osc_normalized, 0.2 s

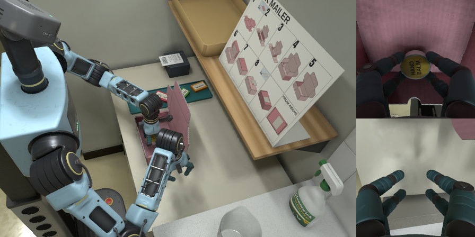R 420 -158 937, 18 2 -98, 98 7 18, 34, tips 18 -25 131, 19 25 131, -19 25 131, -19 -25 131. L 383 72 844, -1 0 -100, 0 -100 0, 30, tips 19 23 130, 19 -24 130, -19 -23 131, -19 22 130. Base. Camera 201 -649 1906, 24 58 -78, 95 -32 6

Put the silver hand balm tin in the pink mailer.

[0.000, 0.002, 0.000, 0.000, 0.000, 0.000, 0.38, 0.000, 0.000, 0.000, 0.000, 0.000, 0.000, 0.000, 0.000, 0.000, 0.000, 0.000, 0.000, 0.002, 0.000, -0.064, 0.000, 0.000, 0.000, 0.72, 0.000, 0.000, 0.000, 0.000, 0.000, 0.000, 0.000, 0.000, 0.000, 0.000, 0.000, 0.000, 0.000, 0.000, 0.000]
